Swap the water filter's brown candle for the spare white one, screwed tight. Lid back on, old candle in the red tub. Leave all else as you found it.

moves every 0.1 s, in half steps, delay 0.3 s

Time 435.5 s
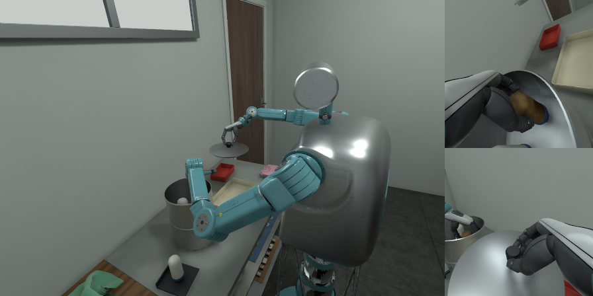C524 R500620534477580445404491526022t515527624i521567625m504560625e604593540 L454654472499600500537500407049t515485624i521421625m504421625e481626382

L500500500500412500500t501500500m500499500
L500502500500394500500t501493499i499505499m500501499
L502500501500386500500t502485498i499509498m500503499e535508576
L500498500497386501500t502480497i499512498m500506499
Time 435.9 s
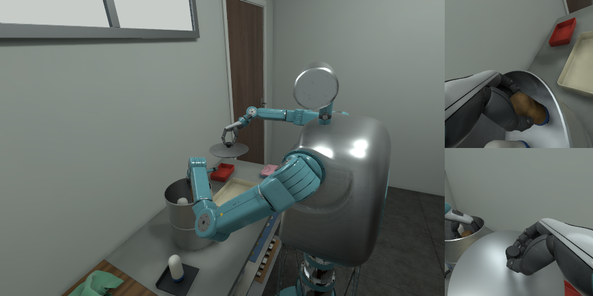C524 R500620534477580445404491526022t515527624i521567625m504560625e604593540 L454654472500600500561500421045t514485624i522424626m504426625e482627383

L500498500497386501500t502482497i499512498m500506499
L500498500497390501500t501486498i500510499m500505499
L502498501499406502500t500496500i500503500m500501500e530464583
L500496500499424502500t500501500i500499500m500499500e538468573
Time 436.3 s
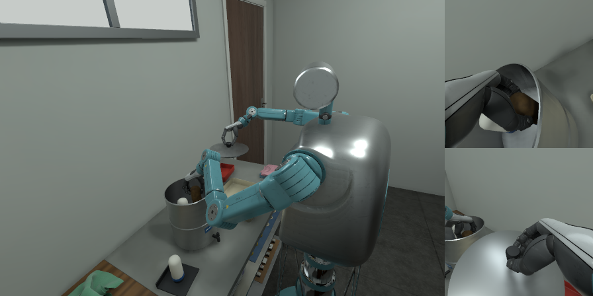C524 R500620534477580445404491526022t515527624i521567625m504560625e604593540 L454654472501600500600500490042t515482624i521425625m504426625e490629398

L500498500500448500500t501502500i500498500m500498500e546482561
L502500501498474499500t501502500i500497500m500497500
L503502499497504501500t501499500i500501500m500501500
L501500498499532502500t500502500i499499500m500498500e479518466
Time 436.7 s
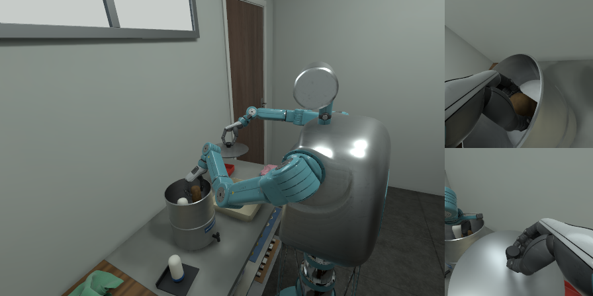C524 R500620534477580445404491526022t515527624i521567625m504560625e604593540 L454654472500600501586500552044t513484624i522424626m504425625e498623416

L498500499500560500500t500505500i499494500m500494500e457524436
L500500500500584500500m500493500
L501502498501598498500t501504500e459530411
L503502499501602498500
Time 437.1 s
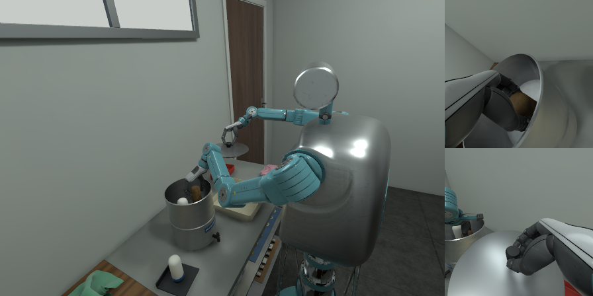C524 R500620534477580444404491526022t515527624i521567625m504560625e604593540 L454654472499600500590501544047t514485624i521422626m504423625e500624417

L500500500500602500500
L500498500500604500500
L500498500501604498500e460486427
L498498499501604498500
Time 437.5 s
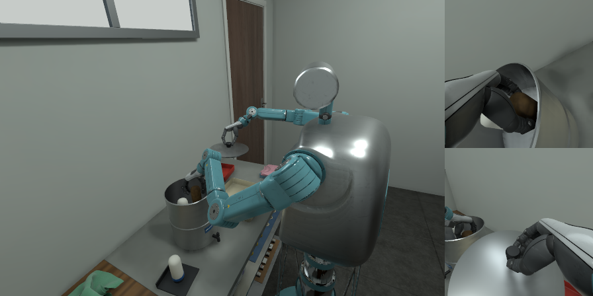C524 R500620534477580444404491526022t515527624i521567625m504560625e604593540 L454654472500600500599500485058t515490624i521417626m504417625e491629399

L498498499503592499500t500494500i500504500m500505500
L498496499503570499500
L498496499503544499500t500494500i500504500m500505500
Lt500496500i500505500m500505500
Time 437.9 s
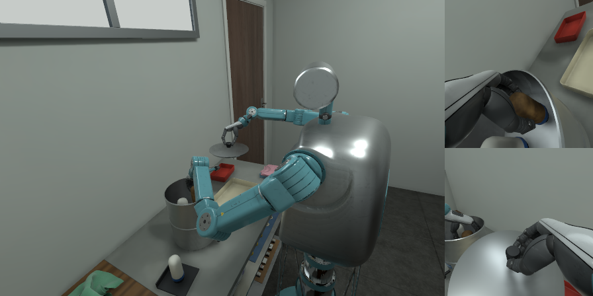C524 R500620534477580445404491526022t515527624i521567625m504560625e604593540 L454655472499600499555499416058t515490624i521416626m504417625e483627385

L500500500501494498500t500496500i500505500m500505500
L500500500500470500500t500501500i500505500m500505500
L502502501500444500500t500500499i500501500m500501500
L500502500500420500500t501493499i500505499m500502499
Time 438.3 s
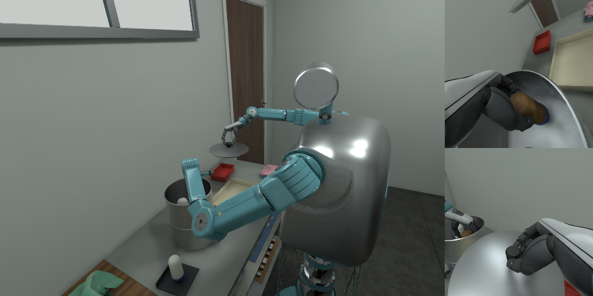C524 R500620534477580445404491526022t515527624i521567625m504560625e604593540 L454654472500600500531500405046t515484624i521422626m504423625e480624382

L500500500500404500500t501484498i500508499m500504499
L500500500499398502500t501481497i500512497m500506498
L500498500499396502500t501483497
Rt503510498 L498498499500396500500t502482496i499514497m501508498
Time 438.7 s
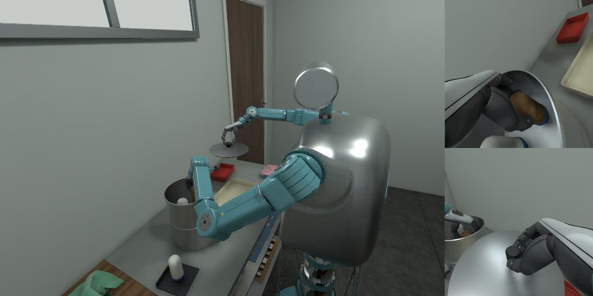C524 R500620534477580445404491526022t515527624i521567625m504560625e604593540 L454654472500600500570500428043t515483624i521424626m504425625e483627385

L498498499500396500500t502482497
L500498500497398501500i499513498e534468593
L502498501497410501500m500506499
L500498500499428502500e538468571
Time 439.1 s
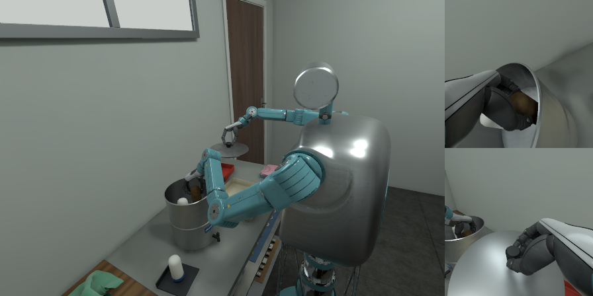C524 R500620534477580445404491526022t516527624i521567625m504560625e604593540 L454654472501600501600499495041t515482624i522425625m504426625e491630399

L500498500499454502500e541482555
L502496501497480501500
L502494501e513500512
L500492500e509502505
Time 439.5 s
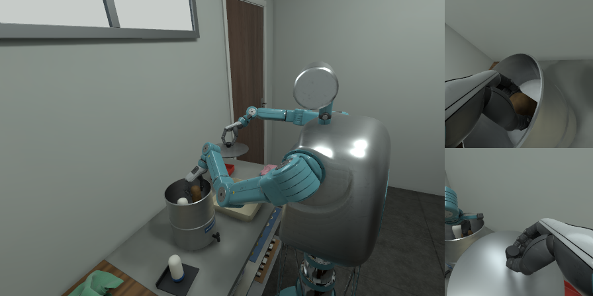C524 R500620534477580445404491526022t517527624i521567625m504560625e604593540 L454654472500600501585500553041t514482624i522426625m504426625e498623416

Le505500504
Rt500510498 L500492500
hold
hold
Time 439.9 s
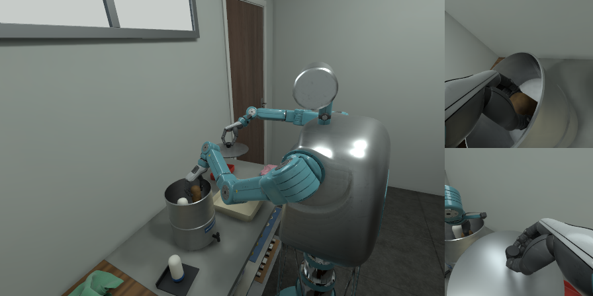C524 R500620534477580444404491526022t517527624i521567625m504560625e604593540 L454654472500600500582500557041t515482624i522425626m504426626e503623421

L500494500
L500496500t502486497i499510498m500505498
L500498500t501495500i500503500m500502500e491498495
L500500500t500501500i500499500m500499500e489496494
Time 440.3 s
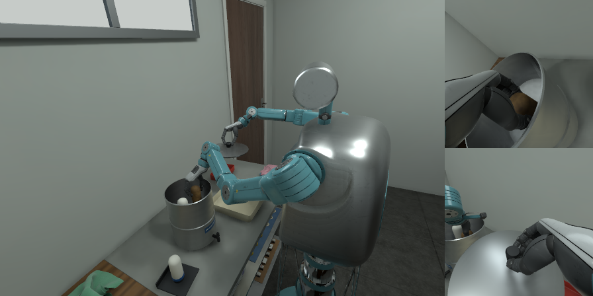C524 R500620534477580445404491526022t516527625i521567625m504560625e604593540 L454654472500600499582500557041t515482624i522425626m504426626e503623421

Lt500501500i500499500m500498500
L503502499501504498500m500499500
L500502500501530498500i500499500m500499500e477516466
L500502500500564500500t500503500i500496500m500496500e456526434
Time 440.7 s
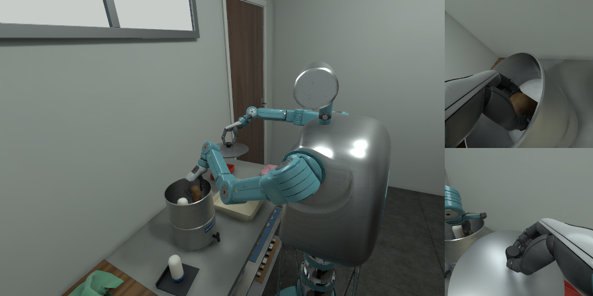C524 R500620534477580445404491526022t515527625i521567625m504560625e604593540 L454654472499600500582501557044t514484625i522424626m503425626e502622420

L501502498500592500500t500507500i500492500m501491500
L501502496501606498500t500507500i500494500m501493500
L503502499501612498500t500504500e456522400
L503500499500614500500t500501500
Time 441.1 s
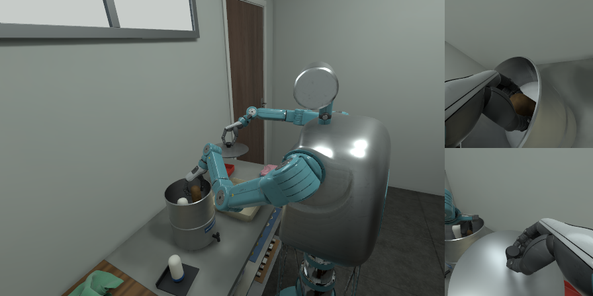C524 R500620534477580444404491526022t515527625i521567625m504560625e604593540 L454654472499600500596501528049t515486624i522421626m503422626e497625413

L501500498500614500500t500499500
L499500497501612498500t500496500i500502500m500503500
L498500499501600498500t500495500i500505500m500505500
L498498499503582499500t500495500m500505500
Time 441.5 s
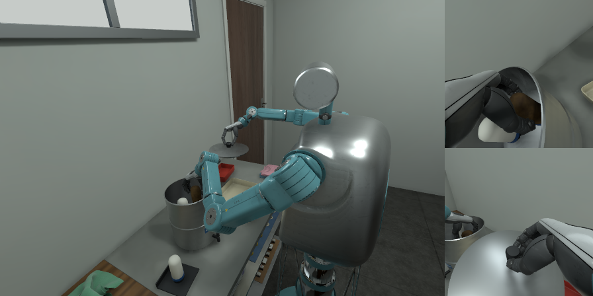C524 R500620534477580444404491526022t515527625i521567625m504560625e604593540 L454654472499600500591500459059t515491624i522417626m504416626e488630393

L498498499503548499500t500496500i500505500m500506500
L498498499503510499500t500496500i500505500m500506500
L500500500501470498500t500496500i500506500m500506500
L502500501500438500500t500496500i500506500m500506500
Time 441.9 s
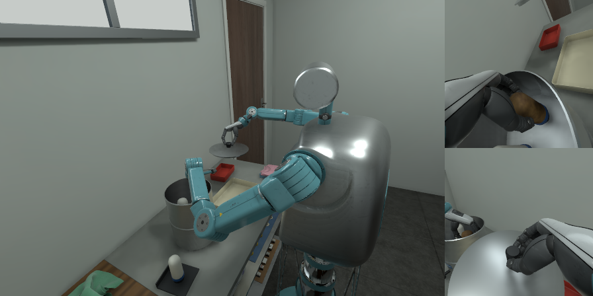C524 R500620534477580445404491526022t515527625i521567625m504560625e604593540 L454654472499600500537500407050t515486625i522421626m504421626e482626383

L500500500500412500500i499503499m500502499
L500502500500394500500t502489498i499507498m500504498
L502502501500386500500t503482497i499511498m500505498
L502500501499384502500t503481496i499511498m500506498
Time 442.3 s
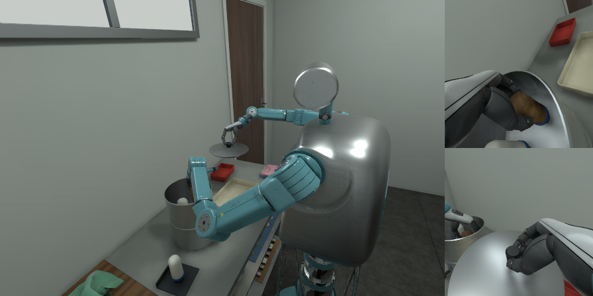C524 R500620534477580445404491526022t515527625i521567625m504560625e604593540 L454654472500600500561500421044t514484625i522425626m504426626e483627384

L500500500497386501500t502481496i500513497m500507498e539482596
L500500500498390499500
L502500501497404501500i500513498e528458582
L501498503499422502500e540466578
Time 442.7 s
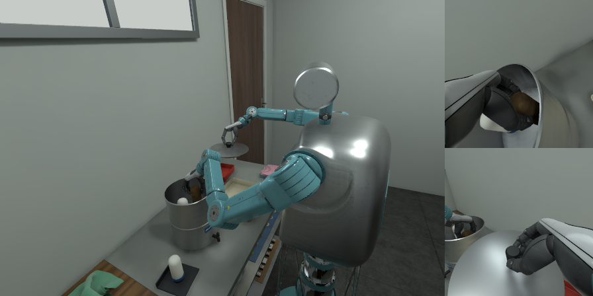C524 R500620534477580445404491526022t515527625i521567625m504560625e604593540 L454654472500600501598500480042t515483624i521425625m504426625e491630398

L500496500499448502500e548482561
L504496499498476499500
L503496499
L500494500e508502507
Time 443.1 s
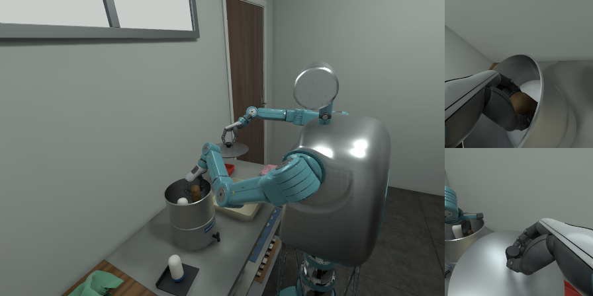C524 R500620534477580445404491526022t515527625i521567625m504560625e604593540 L454654472500600501588500548041t515483624i522426625m504426625e498623416

L502494501e511504506
L502496501
hold
hold
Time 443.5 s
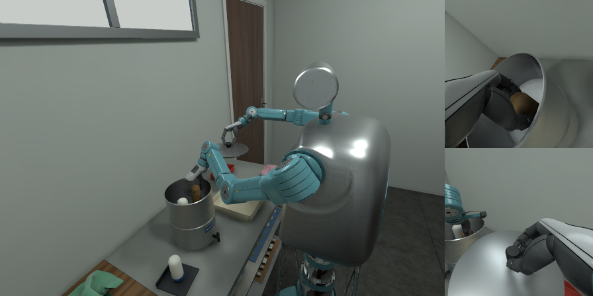C524 R500620533477580445404491526022t515527625i521567625m504560625e604593540 L454653472500600500582500557041t515483624i522426626m504426625e502622421

L500480500500504500500e512502508
L500460500500510500500t501482497m500506499e521502513
L502444501500520500500e520504510
L500434500499530502500e511504504
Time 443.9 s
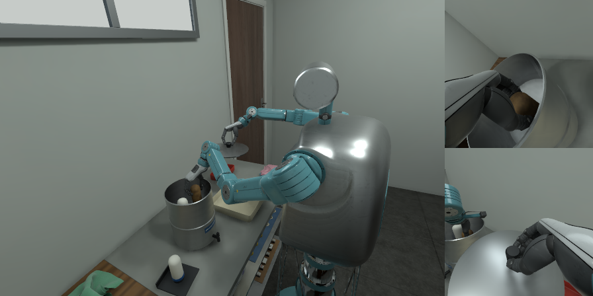C524 R500620534477580445404491526022t515527625i521567625m504560625e604593540 L454653472500600500583500556041t515483624i522426626m504426625e503622421

L501430498499536502500t501483497i499511498e506502502
L501428498500538500500e501496503
L500428500500540500500e498492506
L500428500500540500500e496486507
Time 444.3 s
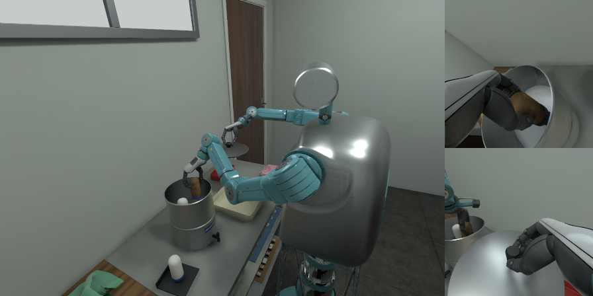C524 R500620534477580444404491526022t515527625i521567625m504560625e604593540 L454640472500600500591500542042t515483624i522426626m504427625e506623423

L500428500500538500500e493482508
L494428500500538500500e487476508
L479430500502538501500e466470500
L459432497504534501500e442460484
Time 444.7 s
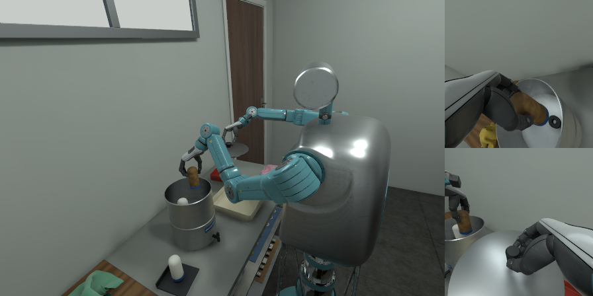C524 R500620534477580444404491526022t515527625i521567625m504560625e604593540 L454625472500600500599500514042t515483624i521426626m504427625e506622424

L428452494506522500500e427458466
L404476493511510497500e422456454
L392496491514500496500e434460456
L388504490513494498500e455462469
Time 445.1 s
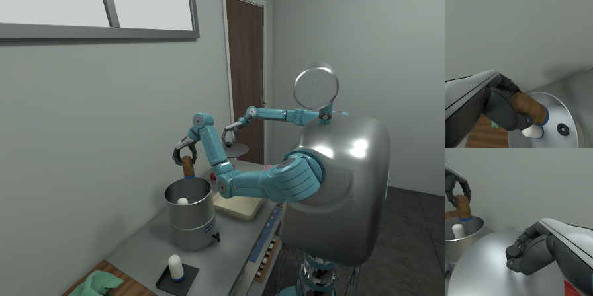C524 R500620534477580445404491526022t515527625i521567625m504560625e604593540 L448611472499600502599501488042t515483624i521426626m504427625e499615423

L388510490515490499500e466460481
L390514488517488499500t500483497m501505499
L392522483521484500500
L400532472527478502500
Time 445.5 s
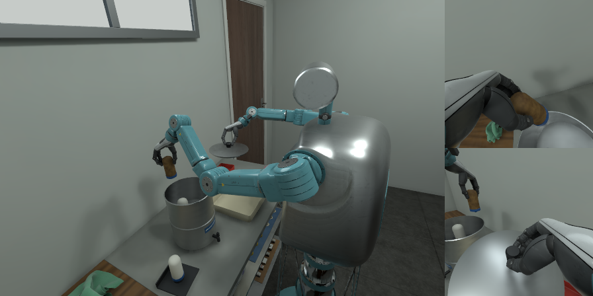C524 R500620534477580445404491526022t515527625i521567625m504560625e604593540 L425610470502599510599500488042t515483624i521426626m504427625e486606416

L429550461534472505500
L460564447538464506500e504594447
L493572441539462508500e515622427
L518570445537464508500e525618416
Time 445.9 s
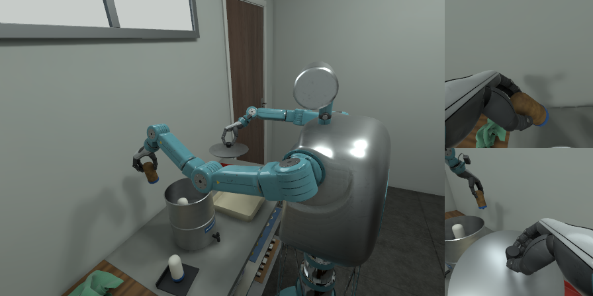C524 R500620534477580445404491526022t515527625i521567625m504560625e604593540 L404615466500596527600500500042t514483624i521426626m504426626e480599412

L527560456532470506500e528590425
L522542469524478503500e526562450
L511522485512488502500
hold
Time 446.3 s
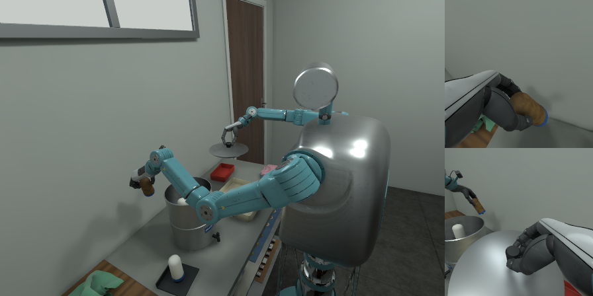C524 R500620534477580445404491526022t515527625i521567625m504560625e604593540 L403630456485585550596501527042t514483624i521426626m504426626e483621398

L501498498
hold
Lt503484497
B501498497
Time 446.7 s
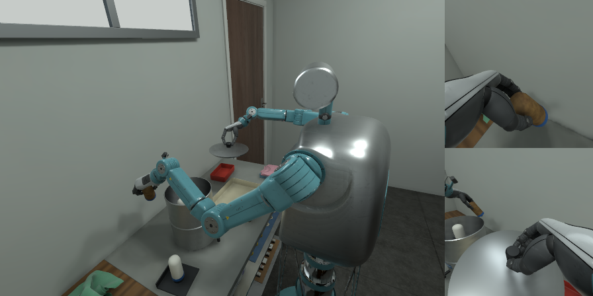C524 R500620534477580444404491526022t515527625i521567625m504560625e604593540 L404634453480581555594500534042t513483624i521426626m504426626e487629391

B505491488
B510481474
L502498507500500500500 B515472461
L503498509 B519463449
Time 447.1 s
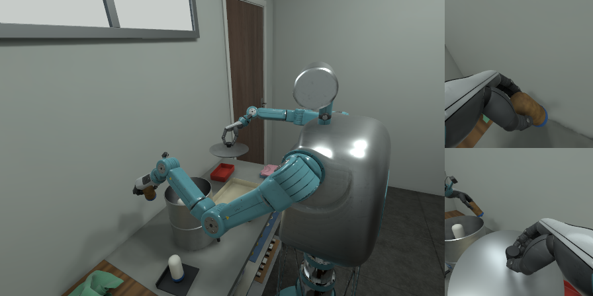C524 R501620535477580445404491527022t515527625i521567625m504560625e605593541 L405634455480581555594500533042t514483624i521426626m504426626e487629392

B521456440
B523452434
B525449430
B525447428
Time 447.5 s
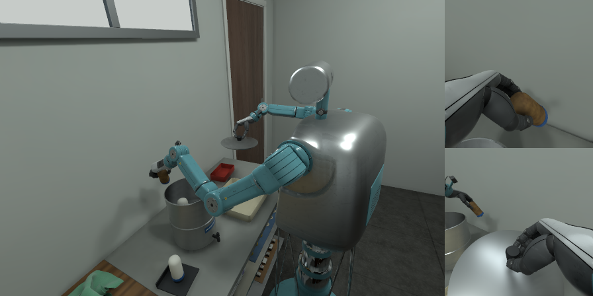C524 R521620560470580448409491539021t515527625i521567625m504560625e621593551 L415634494488581557598500520042t514483624i521426626m504426626e487629416

B525448428
B524450432
B522455438
B519462447
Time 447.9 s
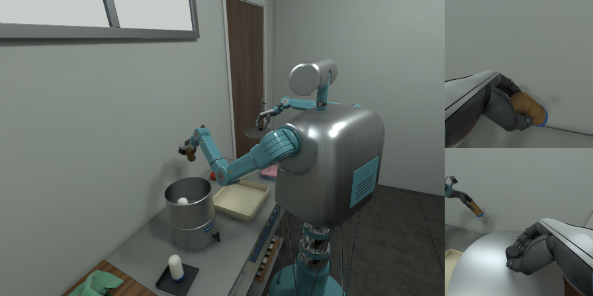C524 R555620592461580455418491556021t515527625i521567625m504560625e656593564 L439634547499581558600500502042t515483624i521426626m504426626e497629461

B515470457
B511478469
B506487482
hold
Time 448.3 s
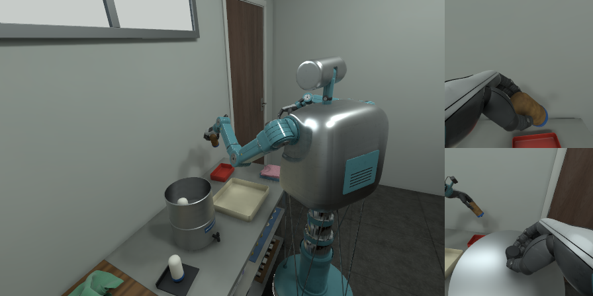C524 R600620618452580464431491572022t515527625i521567625m504560625e690593570 L477634599511581557598500481042t515483624i521426626m504426626e513629500

hold
hold
hold
hold
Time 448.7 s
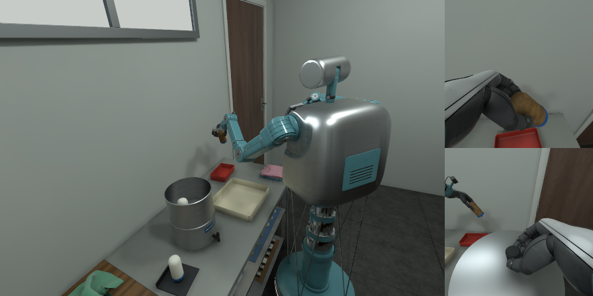C524 R611620622450580466435491575022t515527625i521567625m504560625e701593570 L487634608514581557597500476042t515483624i521426626m504426626e520629511

hold
hold
L501526498
L502556501t502486498i499510498m500505499
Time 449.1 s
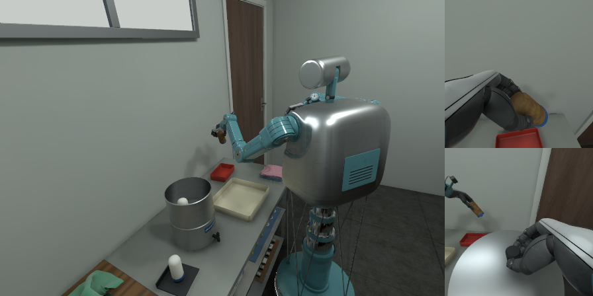C524 R610620622450580466435491575022t515527625i521567625m504560625e701593570 L486634608514581557597500476042t515483624i521426626m504426626e520629511

L502584501t502487498i499509498
L500594500t502488498m500504499
L500602500t502489499i500508499
L502602501t501489499
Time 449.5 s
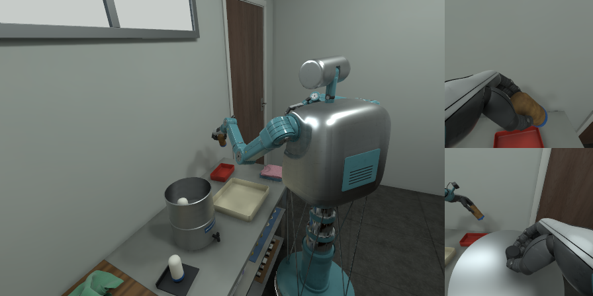C524 R610620622450580466435491575022t515527625i521567625m504560625e701593570 L486642608514581557597500476042t515483624i521425626m504426626e521631509

L504602501i500507499m500503499e503514484
L502600501e493506487
L499590497t501489498e499502496
L501576498
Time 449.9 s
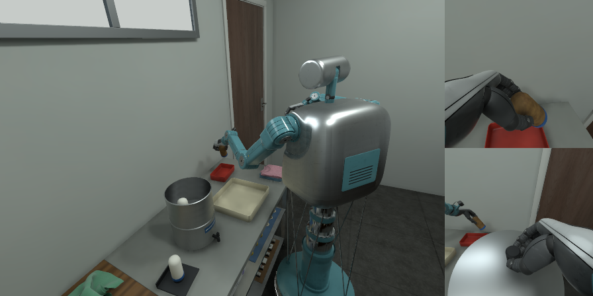C524 R610620622450580466435491575022t515527625i521567625m504560625e701593570 L487664608514581557597500476042t515484625i521426626m504427625e524636506

Rt501511497i500495499m500498500 L503562499
L502552501t501490499
L500544500
L499538497
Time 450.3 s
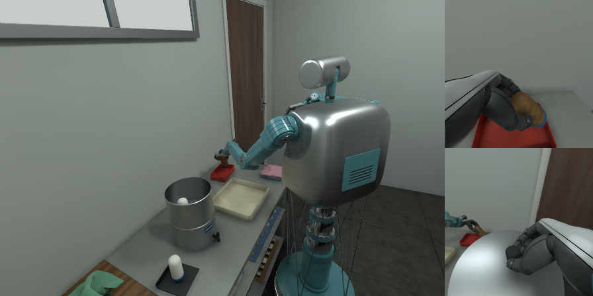C524 R610620622450580466435491575022t515527625i521567625m504560625e701593570 L487682608514581557597500476042t515483624i521425626m504427625e525637505

L497526489
L494512479
L493514470500500500500
L493516470
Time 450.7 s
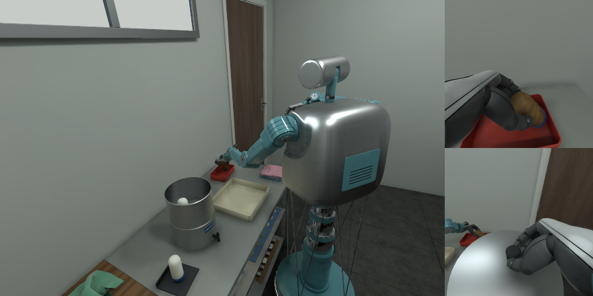C524 R610620622450580466435491575021t515528624i521568626m504561626e701593570 L487691608514581557597500476042t515484624i521426626m504427625e527636507

L495518471
L494520473
L495522475
L495524475t499490499m500502500
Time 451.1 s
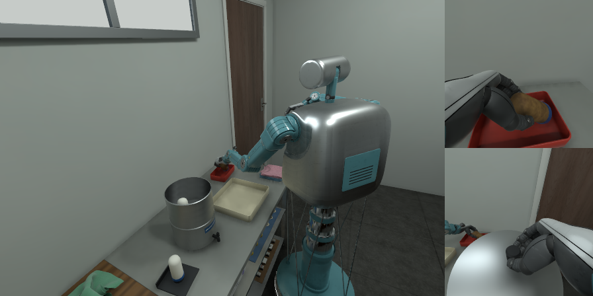C524 R610620622450580466435491575021t515528624i521568626m504561626e701593570 L485693603514580558597500476042t516484624i521426626m504427625e526639502

L497524478
L496522480
L495522482
L495522484t500492499i500505499
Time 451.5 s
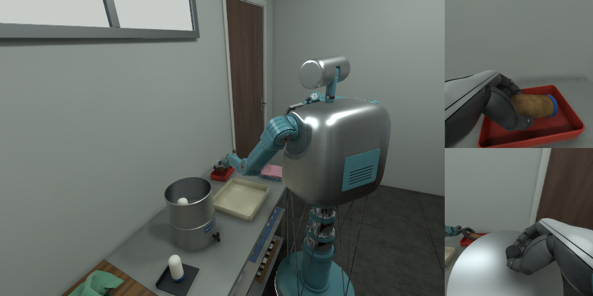C524 R610620622450580466435491575021t515528624i521568626m504561626e701593570 L484697598514581558597500476043t515484624i521426626m504426626e525642498

L497514489t500497500i500502500m500501500
Lt500501500i500499500m500499500
L500498500t500501500i500499500m500499500
Lt500502500i500498500m500498500
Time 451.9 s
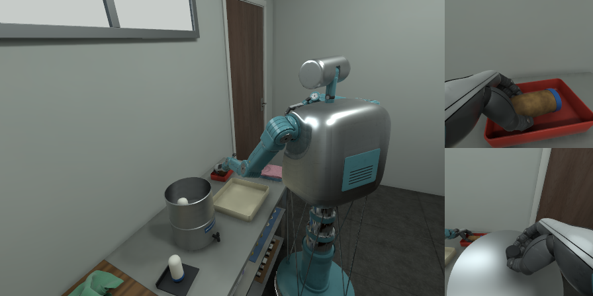C524 R610620622450580466435491575021t515528624i521568626m504561626e701593570 L483702594514581557597500476043t515484625i521425625m504426626e525643495

Rt501509498i500493498m500496498 Lt500502500i500498500m500498500
Lt500505500i500494500m500493499
Li500493500m500492499
Lt501503500m500494499
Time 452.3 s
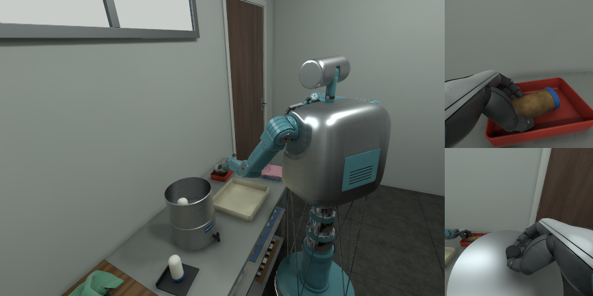C524 R610620622450580466435491575021t515528624i521568626m504561626e701593570 L483702594514581557597500476047t514486625i522424626m504424626e525643495

hold
L499492497t501500500
L498468493
L497444489m500501500
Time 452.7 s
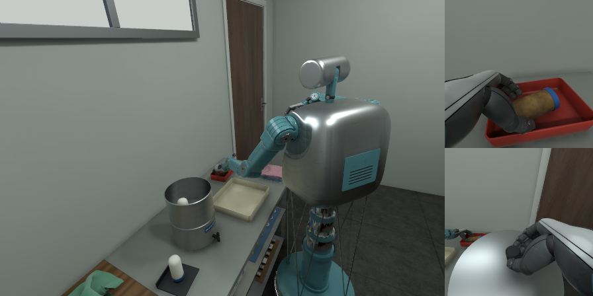C524 R610620622450580466435491575021t515527624i522567625m504560625e701593570 L483702594514581557597500476058t515490625i522417626m504416625e525643495

L498430487
L499420485497502501500t500502500i500498500m500498500
L500416481495506503500
L500410475494510505500
